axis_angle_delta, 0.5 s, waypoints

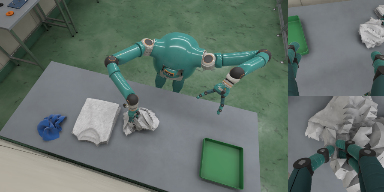R 598 -179 116, 17 3 -98, -95 26 -16, 2, tips 0 -11 147, 12 7 148, -12 10 148. L 439 268 320, 61 -35 -71, -39 -91 12, 126, tips 0 75 145, 12 -74 147, -12 -74 147. Base. Camera 961 -3 1218, -45 -13 -88, -28 96 1

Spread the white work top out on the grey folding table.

right position: -0.2 0.6 5.5; rotation: 0.68 -0.27 -0.68 0.4; gripper: 0.0; thumb: 0.0 2.9 -1.7; index: 0.0 -2.4 -1.3; middle: 0.0 -2.5 -1.3
left position: 0.0 0.0 0.0
